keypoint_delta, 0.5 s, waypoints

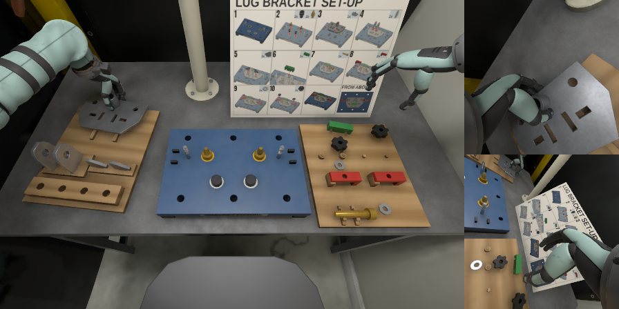R 315 316 322, 1 100 -1, -64 1 76, 60, tips 13 3 104, 18 76 105, 3 76 105. L -347 479 442, -5 88 -48, -8 -48 -87, 26, tips 13 -22 102, 21 -63 105, 5 -59 104. Base. Head 0 50. Camera 509, 0 87 50, 100 0 0

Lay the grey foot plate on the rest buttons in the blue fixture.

R500499498498501503503500496t500500500i500500500m500500500 L501474501500505511498491484t502481495i497524494m500517494 B500500500
